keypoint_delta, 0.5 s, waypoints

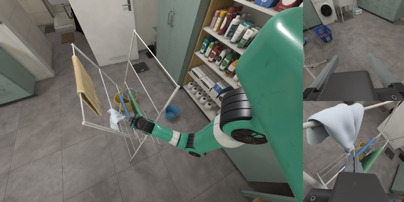R -157 708 331, -57 65 50, 40 -32 86, 2. L -348 615 -246, -84 54 6, 7 0 100, 80. Base. Head -86 56. Camera 1699, 0 83 55, 100 0 0

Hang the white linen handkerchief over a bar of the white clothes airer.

R500500500485512467515488533 B500500500 E501500
